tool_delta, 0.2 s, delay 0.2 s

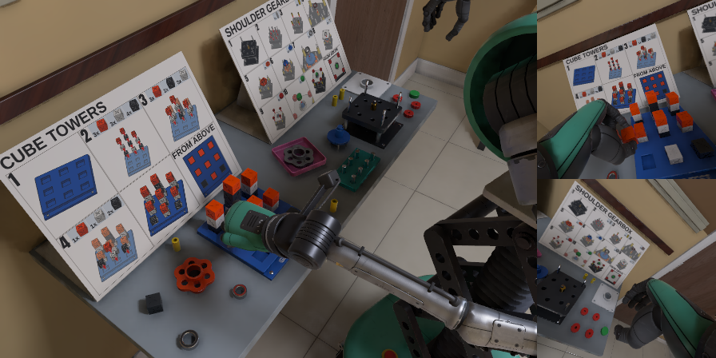R 415 485 987, -7 100 7, -74 -10 66, 40, tips 15 19 124, 21 74 125, 4 74 125, -12 75 122, -27 77 109. L -30 621 486, -6 91 40, 89 23 -40, 10, tips 16 -29 124, 15 -64 125, 7 -44 63, -10 -41 57, -22 -41 51. Camera 1519, 1 71 70, 100 -1 0

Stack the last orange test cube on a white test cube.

R500500500500500500501t500500500i500500500m500500500r500500500l500500500 L554536540493506520490t501487496i502512497m500499500r499499499l500499500
